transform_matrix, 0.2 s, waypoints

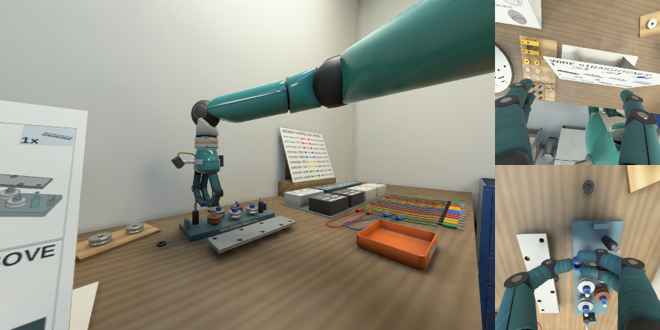R 564 -263 78, 1 -1 -100, 100 -4 1, 6, tips 0 -14 129, 12 8 131, -12 10 131. L 487 283 377, 0 0 -100, 0 -100 0, 126, tips 0 75 145, 12 -74 147, -12 -74 147. Base. Head -41 2. Camera 175 -60 201, 75 -66 -4, -66 -75 0
right matrix: 0.037 0.999 0.006 0.564 0.999 -0.037 -0.011 -0.263 -0.011 0.007 -1.000 0.078; gripper: 0.006; thumb: 0.000 -0.014 0.129; index: 0.012 0.008 0.131; middle: -0.012 0.010 0.131
left matrix: 1.000 0.002 -0.002 0.487 0.002 -1.000 0.001 0.283 -0.002 -0.001 -1.000 0.377; gripper: 0.126; thumb: 0.000 0.075 0.145; index: 0.012 -0.074 0.147; middle: -0.012 -0.074 0.147
base: 0.000 0.000 0.000
head: -0.721 0.037

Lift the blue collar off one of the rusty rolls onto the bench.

right matrix: -0.033 0.999 0.007 0.539 0.999 0.033 -0.011 -0.220 -0.011 0.007 -1.000 0.076; gripper: 0.000; thumb: 0.000 -0.012 0.127; index: 0.012 0.005 0.129; middle: -0.012 0.007 0.129
left matrix: 1.000 0.002 -0.001 0.487 0.002 -1.000 0.001 0.283 -0.001 -0.001 -1.000 0.377
head: -0.720 0.037
